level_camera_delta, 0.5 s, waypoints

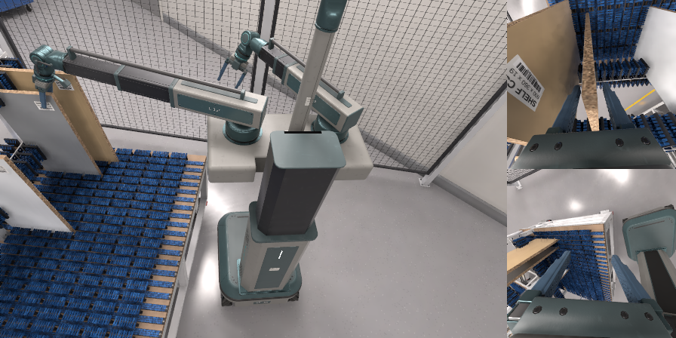R -20 991 1271, -37 92 -13, 88 30 -37, 80. L -766 999 1062, -31 95 3, -10 0 -100, 43. Camera 2076, 8 79 61, 99 -10 0

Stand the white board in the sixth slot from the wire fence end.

R501500500500500500501 L539495496501500506518
